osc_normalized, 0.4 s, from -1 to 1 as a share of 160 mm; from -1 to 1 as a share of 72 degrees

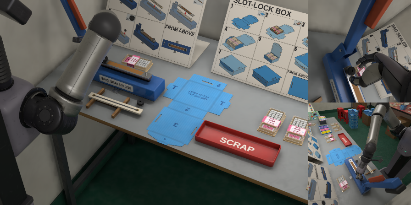R 541 8 118, -1 0 -100, 91 42 -1, 36, tips 13 15 104, 21 64 105, 5 63 105, -9 34 55. Camera -685 -938 1239, 64 38 -67, 49 -87 -3

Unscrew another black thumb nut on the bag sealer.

[0.002, 0.001, -0.020, 0.003, -0.005, -0.106, 0.20, 0.001, 0.012, 0.003, -0.004, -0.011, 0.004, 0.003, -0.001, -0.003, 0.006, -0.001, 0.004]
